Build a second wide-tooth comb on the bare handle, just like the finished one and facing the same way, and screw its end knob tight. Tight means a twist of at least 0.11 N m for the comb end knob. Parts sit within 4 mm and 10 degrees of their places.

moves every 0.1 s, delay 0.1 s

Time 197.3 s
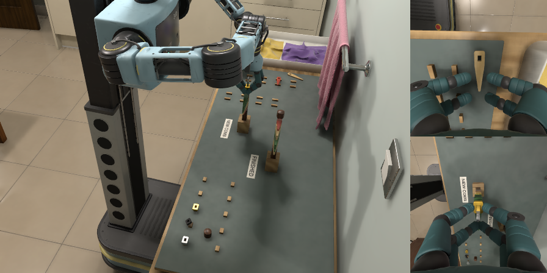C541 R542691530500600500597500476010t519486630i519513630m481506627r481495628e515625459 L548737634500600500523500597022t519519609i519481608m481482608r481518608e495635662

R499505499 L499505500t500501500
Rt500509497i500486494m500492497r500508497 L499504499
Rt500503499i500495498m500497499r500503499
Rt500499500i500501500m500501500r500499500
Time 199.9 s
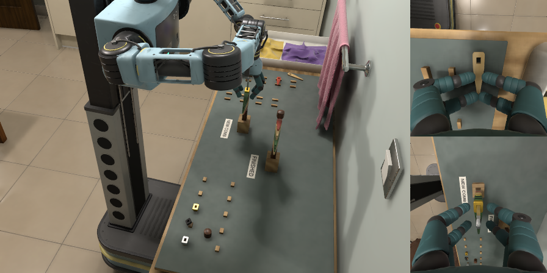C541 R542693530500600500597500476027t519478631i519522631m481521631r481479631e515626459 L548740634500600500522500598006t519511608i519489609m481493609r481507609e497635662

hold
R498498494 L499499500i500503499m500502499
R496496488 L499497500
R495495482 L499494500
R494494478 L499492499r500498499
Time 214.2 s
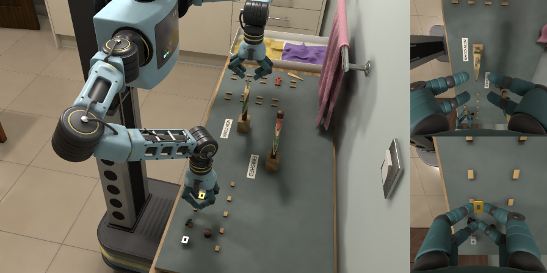C541 R505723439500600500597500477010t518487631i519513630m481505628r481493628e439639413 L544679530500600500598500480026t519521609i519479609m481479609r481522609e552634606

R531477535 L520501551501489500500
R530480536 L520504549501489500500
R528481536 L522510546501488500500
R526480537500500499500e543491506 L524516543501486500500e487505524
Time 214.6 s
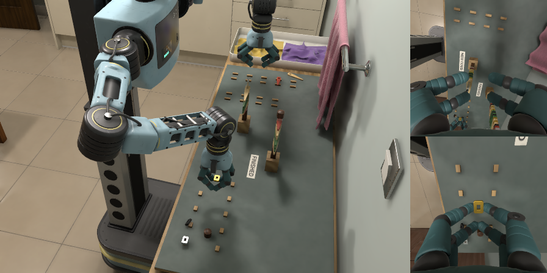C541 R516715449499600499597500477010t518487631i519513630m481505628r481493628e453638412 L552679547500600499600500493026t519521609i519479609m481479609r481522609e547635623

R522478538 L527520542501485500500
R518475538 L528523541500485500500
R514473538 L528524541500485499500
R510472539 L527525540500484499500
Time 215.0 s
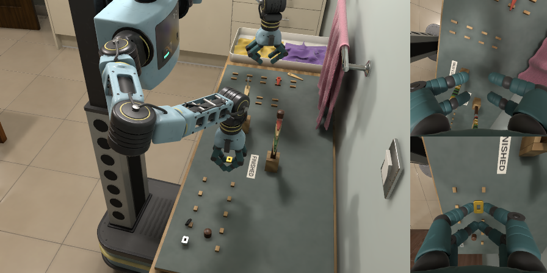C541 R525708462500600499597500477010t518487631i519513630m481505628r481493628e468635414 L561685561499600500600501510026t519521609i519479609m481479609r481522609e540637634

R509471538e532486514 L527525539501484499500
R508471538 L527525539501484499500
R508470538 L528525538501485499500
R508469538 L529525539500485499500
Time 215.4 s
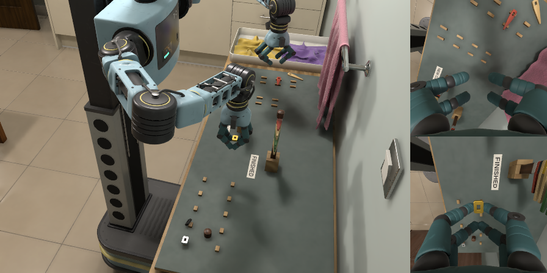C541 R529698475500600499597500477010t518487631i519513630m481505628r481493628e479630418 L571694574500600500596501528026t519521609i519479609m481479609r481522609e534640641

R507469539501499500500 L529525539500485499500
R507469540 L528525539500485499500
R507470540e528482526 L527525538501484499500e497502502
R507470540 L527525538501484499500
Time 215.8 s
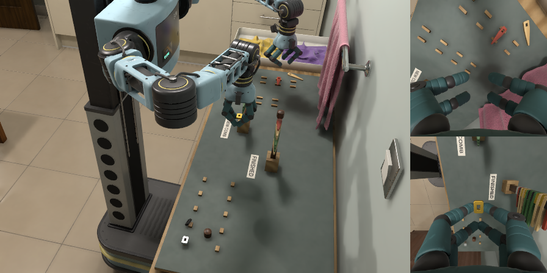C541 R532687488500600499597500478010t518487631i519513630m481505628r481493628e490625425 L582702587500600499589501545026t519521609i519479609m481479609r481522609e531642644

R508474540 L529524537500485499500
R508479541 L530524538500485499500
R508486544 L530524538500485499500
R508493546 L529525538501485499500
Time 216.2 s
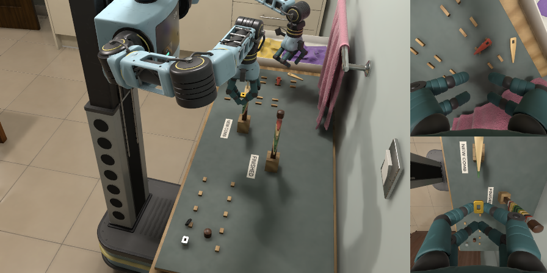C541 R536678502500600499598500478010t518487631i519513630m481505628r481493628e499620435 L592711600499600499580501560026t519521609i519479609m481479609r481522609e531643644

R508498550 L528530534501488499500
R509502552e525497546 L525534529
R508504545 L521535522500496499500
R506505535 L517532517
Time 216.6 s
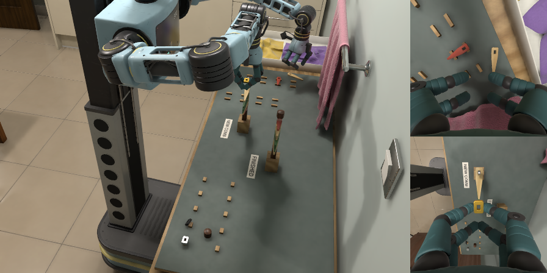C541 R539677519500600499597500478010t518487631i519513630m481505628r481493628e509618449 L603722613499600500570501571026t519521609i519479609m481479609r481522609e534646640

R503506522 L512525512
R501506513 L508517507501500498500
R500504506 L504509503
hold
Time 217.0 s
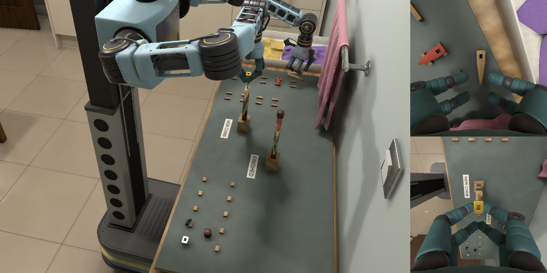C541 R542679529500600499597500478010t518487631i519513630m481505628r481493628e513619458 L608731618499600499569501573026t519521609i519479609m481479609r481522609e538650635

hold
R499500500
hold
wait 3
R498500497 L499498498
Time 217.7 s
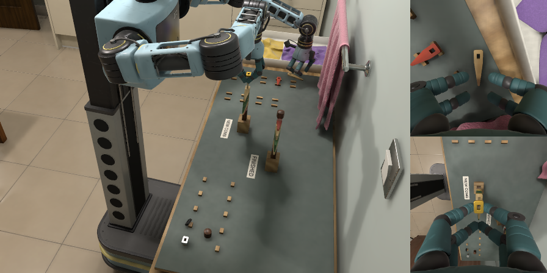C541 R542679530500600499598500478010t518487631i519513630m481505628r481493628e514619459 L609733618500600500569500573026t519521609i519479609m481479609r481522609e538651635

L499498497
hold
hold
hold
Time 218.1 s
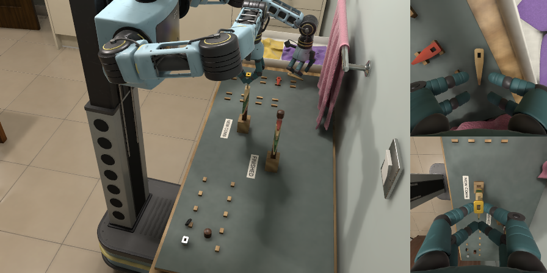C541 R542680529500600500598500478010t518487631i519513630m481505628r481493628e514619458 L609732618500600500569500572026t519521609i519479609m481479609r481522609e538651634

R499500500500501500500
R499501499500502500500
R499502499
R499503499
R499504499
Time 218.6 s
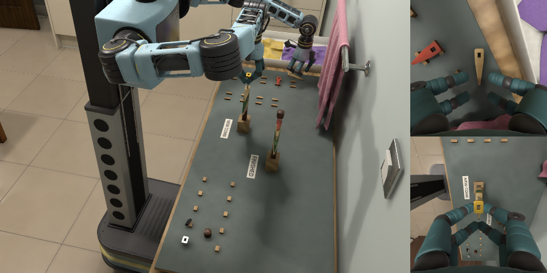C541 R542680529500600499597500476010t518487631i519513630m481505628r481493628e514619459 L609732618500600500569500573026t519521609i519479609m481479609r481522609e538651634

R499505499
R499506499
R499507499
R499507499t500512496i499480491
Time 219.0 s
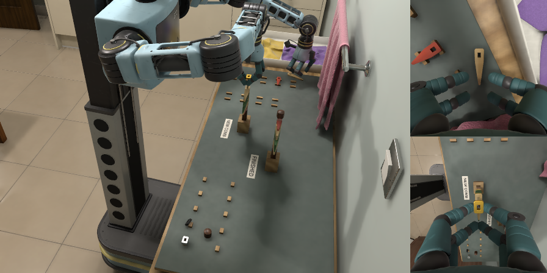C541 R542682529500600499597500476010t518487631i519513630m481505628r481493628e514620459 L609732618500600500569500573026t519521609i519479609m481479609r481522609e538651634

R499507498
R499505499
hold
hold
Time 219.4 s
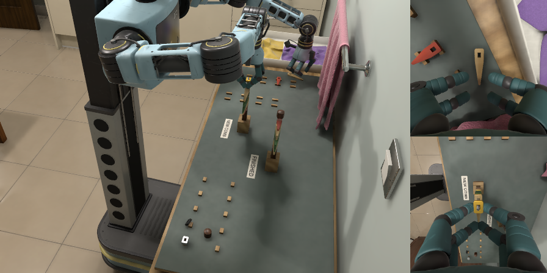C541 R542684529500600499597500476010t518487631i519513630m481505628r481493628e514621458 L609732618500600500569500573026t519521609i519479609m481479609r481522609e538651634

hold
R499504499 L498502500i500501499
R498508499 L498505500t500498499i500504498m500503499r500497499
R498512499 L498508499t500500501i500501500m500500501r500500501
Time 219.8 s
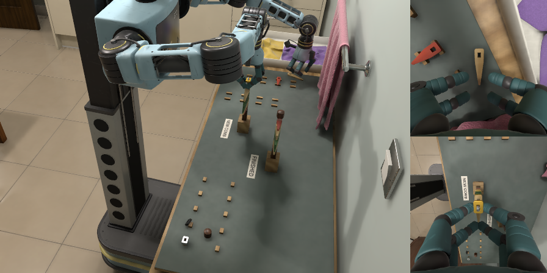C541 R542685529500600499597500476010t518487631i519513630m481505628r481493628e514621459 L609733618500600500569500573026t519521609i519479609m481479609r481522609e538651634

R498514500 L498510499500499500500t500498499i500504498m500504498r500496498
R498512500 L499512499t500500501i500499501m500500501r500500501
R499509500 L499512500
R499505499 L499509500500499500500
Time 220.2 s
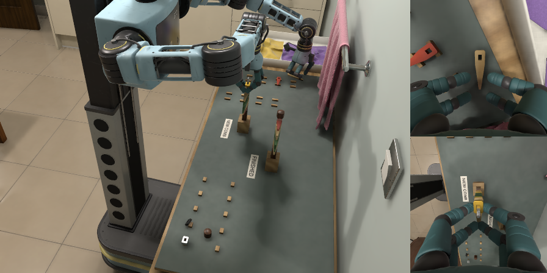C541 R542689529500600499597500476010t518487631i519513630m481505628r481493628e515624459 L609736618500600500568500573022t519520608i519482608m481481608r481519608e539653633

Rt500510496i500485494m500492496r500509496 L499507500
Rt500503499i500495498m500497499r500503499 L499505499
Rt500499500i500501500m500501500r500499500 L499504499
Rt500497500i500503500m500503500r500497500
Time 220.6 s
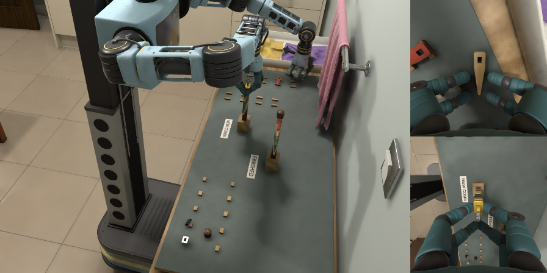C541 R542691529500600499597500476011t518487631i519513631m481505628r481493628e515624459 L609739618500600500568501574024t519520609i519480609m481480609r481520609e539654632

Rt500495500i500505500m500505500r500495500
Rt500492500i500508500m500511502r500491502
Rt500494500i500506500m500512502r500490502
Rt500497500i500503500m500510502r500491502
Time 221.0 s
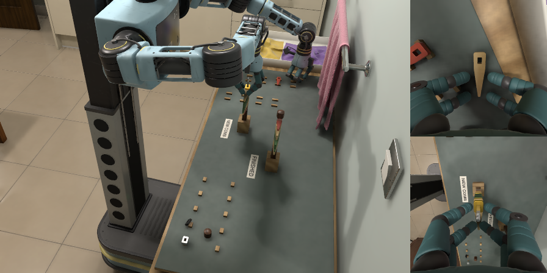C541 R542691529500600499597500476021t518481631i519518631m481510629r481488629e515624459 L609740618500600500568500574024t519520609i519480609m481480609r481520609e539655631

Rm500506501
Rm500504501
hold
Rr500499500 Lt500495500i500505500m500505500r500495500
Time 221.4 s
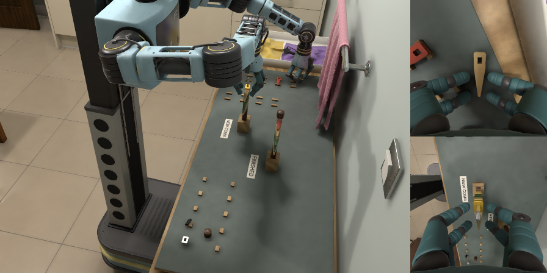C541 R542691529500600499597500476027t518478631i519522631m481520631r481480631e515624459 L609740618500600500568500574024t519520609i519480609m481480609r481520609e539655631

hold
Lt500495500i500505500m500505500r500495500
Lt500495500i500505500m500505500r500495500
Lt500495500i500505500m500505500r500495500
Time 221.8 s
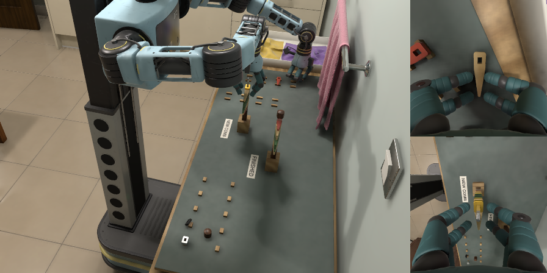C541 R542691529500600499597500476027t518478631i519522631m481521631r481479631e515624459 L609740618500600500568500574014t519515609i519485609m481485609r481516609e539655631

Lt500495500i500505500m500505500r500495500
Lt500500499i500499500m500505500r500495500
Li500499500m500505500r500495500
Lm500505500r500495500
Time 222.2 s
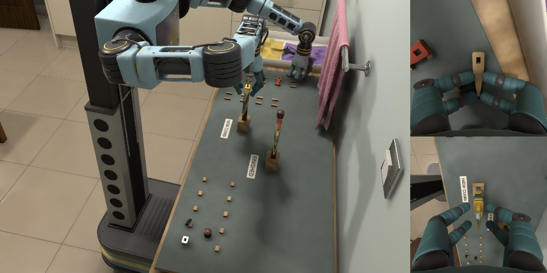C541 R542691529500600499597500476027t518478631i519522631m481521631r481479631e515624459 L609740618500600500568500574009t519512609i519487610m481491609r481510609e539655631

Li500501500m500503500
Lt500498499i500503498m500502498r500498498
Lt500497499i500505497m500503497r500497497
Lm500503496
hold
Lm500502499
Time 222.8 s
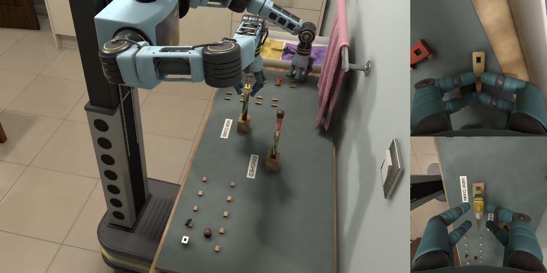C541 R542691529500600499597500476027t518478631i519522631m481521631r481479631e515624459 L609740618500600500568500574005t519510608i519489608m481494608r481507608e539654631

hold
hold
hold
hold
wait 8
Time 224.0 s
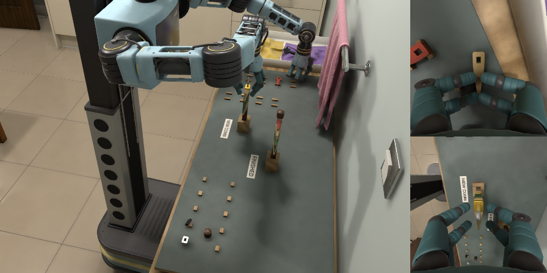C541 R542691529500600499597500476027t518478631i519522631m481521631r481479631e515624459 L609740618500600500568500574005t519510608i519489608m481494608r481507608e539654631

L498498500
L499495500
L499491500t500499499i500501500m500501500
L499488499
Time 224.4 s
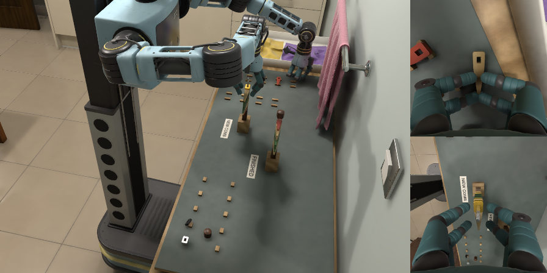C541 R542691529500600499597500476027t518478631i519522631m481521631r481479631e515624459 L609739618500600500568500574005t519511608i519490608m481494608r481507608e539654631

L497486498
L495486497t500498499i500503499m500502499
L491485497
L488485497
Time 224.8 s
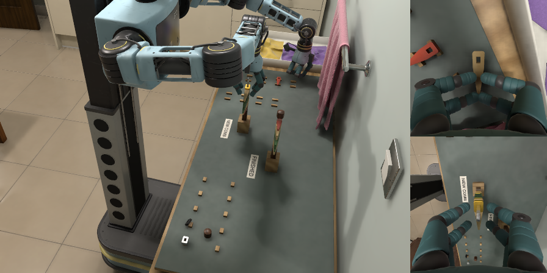C541 R542691529500600499597500476027t518478631i519522631m481521631r481479631e515624459 L608735618500600500568500574005t519510607i519489608m481494609r481507608e538652634

L485485496i500503498r500498499
L485486495
L487488495
L490491496
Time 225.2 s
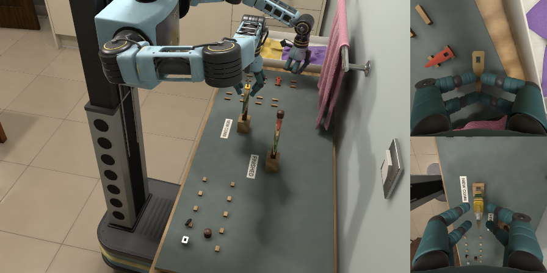C541 R542691529500600499597500476027t518478631i519522631m481521631r481479631e515624459 L604730616500600500568500574005t519510607i519489609m481494609r481507608e535649639

hold
L497497499
hold
hold
R498497500e500495501 L499497499
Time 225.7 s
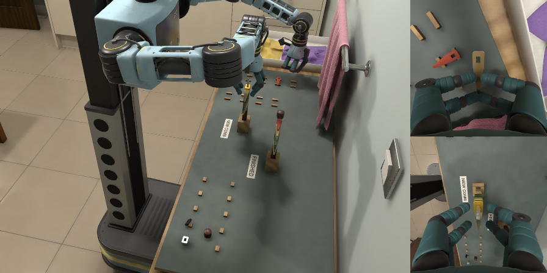C541 R542691529500600499597500476027t518478631i519522631m481521631r481479631e515624459 L602729616500600500568500574005t519510607i519489609m481494609r481507608e534648640

R498491500e500489501 L498491499e502491498
R499483499e500481501 L498482499e502482498
R499474499e500475501 L498473500e502474499
R499468499e500471500 L499467500e501471499
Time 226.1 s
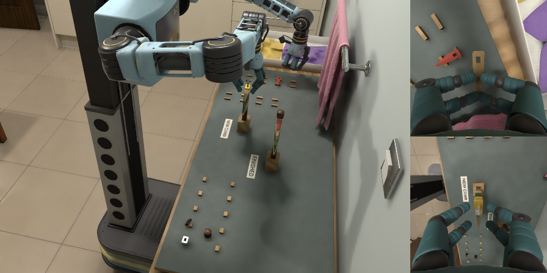C541 R542687530500600500597500476027t518478631i519522631m481521631r481479631e515621459 L602725616500600500568500574005t519510607i519489609m481494609r481507608e534646640

R498466499e500470500 L499465499e501471499
R499467499e500471500 L499466499e501471499
R499470499e500472501 L499470499e502472498
R499475499e501475501 L499476499i500504497r500499500e502475498
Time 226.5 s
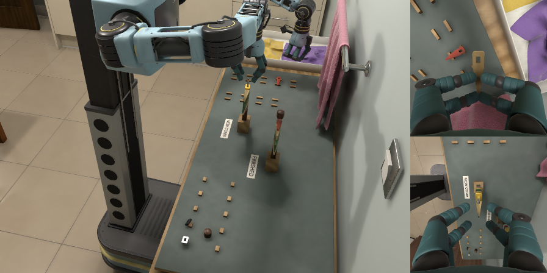C541 R542676529500600499597500476027t518478631i519522631m481521631r481479631e515611459 L602714616500600500568500574005t519510607i519489609m481494609r481507608e534635641

R499484500e501481501 L499484499e503481497
hold
hold
hold
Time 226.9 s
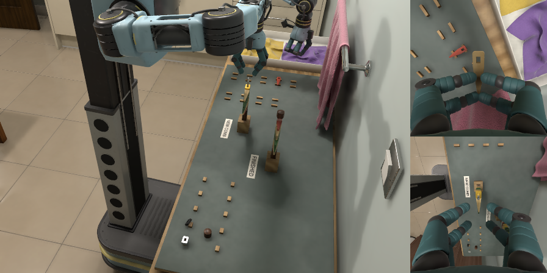C541 R542671530500600500597500476027t518478631i519522631m481521631r481479631e515604459 L602709616500600500568500574005t519510608i519489609m481494609r481507609e534628640

R498499497m500501500r500499500 L498498499
R496500491500498500500 L494495497500503500500
R494501482500495500500t500499499i500501500m500502500r500498500 L490492494500506500500
R491502471500491500500m500501500 L485488489500509501500
R489503462500489500500t500498500i500502500m500502500r500498500 L481485486500511501500
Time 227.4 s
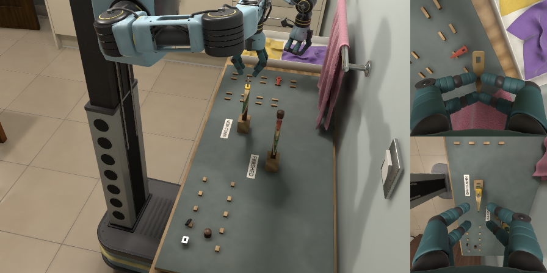C541 R542671527500600499598500478027t518478631i519522631m481522631r481478631e514604457 L601708615500600500570500572005t519510608i519489608m481494609r481507609e533627641

R487503456500488500500 L479484484500513502500
R487503455500487500500i500502500m500502500r500498500 L479483484499514502500
R487505456500487500500t500499500e478501465 L479483484499514502500
R487508457499487500500 L479483484499514502500
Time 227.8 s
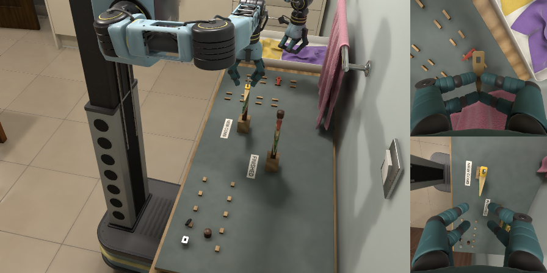C541 R538672514501600500600499492031t518476631i519524631m481524631r481476631e508605444 L595703610498600500579501561005t519510608i519489608m481494609r481507609e530625644

R488512459499486500500 L479483483499514501500
R489515460499486500500 L479483483500514502500
R489519461499485501500 L479482483500514502500
R489523461499485501500 L478482484500514502500
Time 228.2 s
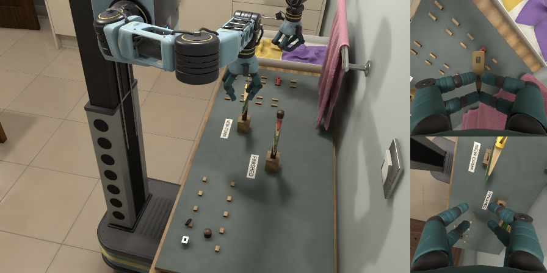C541 R534676500501600500600499508033t518475631i519524631m481525631r481475631e499606433 L588697605497600500588503547005t519510608i519489608m481494609r481507609e528623647

R489525462498485500500 L478482483499514502500
R489525463498486499500 L477483481499514502500i500504497r500497498
R488524463499486500500 L478484480499513502500
R489524463499486500500e473507482 L478486478499512502500
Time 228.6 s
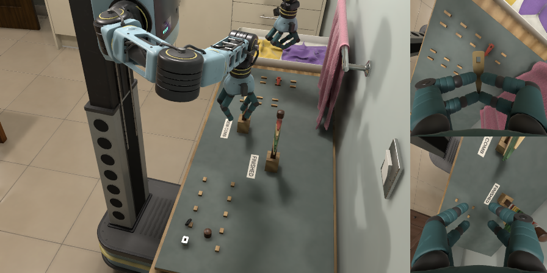C541 R530684487501600499597499526033t518475631i519524631m481525631r481475631e490610424 L580692600495600500595504531005t519510608i519489608m481494609r481507609e526622649

R490524464499485500500 L480488475499511501500
R491524464498485499500 L480489473500511501500
R491524464499486499500 L481490471500511501500
R490524463499486500500 L480491470500510502500
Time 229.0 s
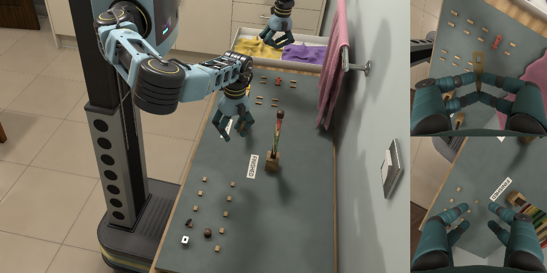C541 R526693475502600498591499543033t518475631i519524631m481525631r481475631e480613419 L573687592494600500598506518005t519510608i519489608m481494609r481507609e526621649

R488523463499486500500 L479492468499510502500
R488522464498486499500 L478492468499510502500
R487520466497486498500 L478492469499510501500
R485518468496487496500 L479492471499510501500
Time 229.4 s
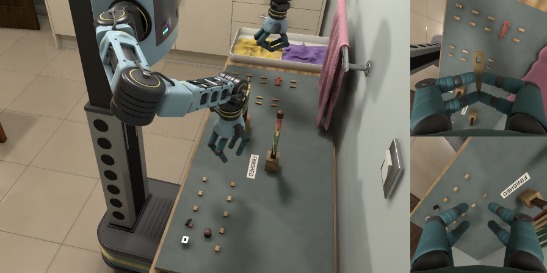C541 R523701462502600498582499557033t518475631i519524631m481525631r481475631e470617415 L566684581493600501600507506005t519510608i519489608m481494609r481507609e530622645

R482517469494488493500 L479492471499510501500e515498486
R480516469492489491500 L479492471499510501500
R478516469491490489500 L479492470500510501500
R478514470490490489500 L479492470500510501500
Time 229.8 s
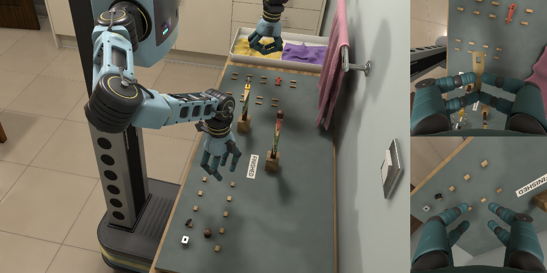C541 R517707451510599493572498569033t518475631i519524631m481525631r481475631e457619412 L559682571492600501599508494005t519510608i519489608m481494609r481507609e534622641

R478514470490490488500 L479491470500510502500
R478514471490490488500 L480491470499509502500
R477515469490490488500e456500506 L481492469499509501500
R475515468490490488500 L483493468499508501500
